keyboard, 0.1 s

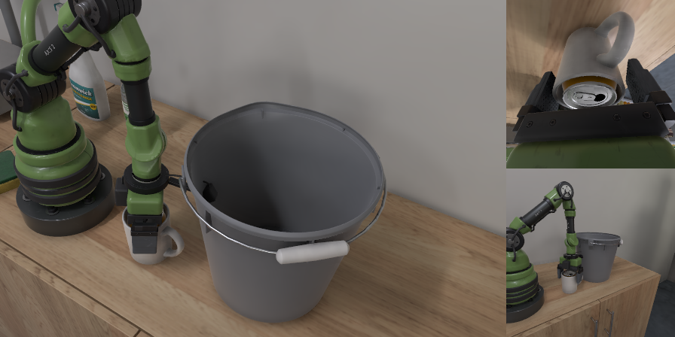R -154 577 503, -10 99 -2, 13 0 -99, 94. Camera 651, 4 66 75, 100 -6 0

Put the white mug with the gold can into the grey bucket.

> x5
